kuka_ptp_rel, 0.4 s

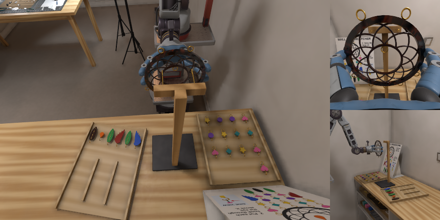R joints 11 22 140 -11 -72 94, 819 -66 1224, 100 0 0, 0 -100 0, 126, tips 18 -88 137, 18 88 137, -18 89 137, -18 -89 136. Torso joints 513. Base. Camera 1146 -105 1551, -56 1 -83, 6 100 -2

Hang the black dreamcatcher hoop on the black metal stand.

PTP_REL {A1 -0.50, A2 2.63, A3 -2.16, A4 0.55, A5 -0.42, A6 -0.25}
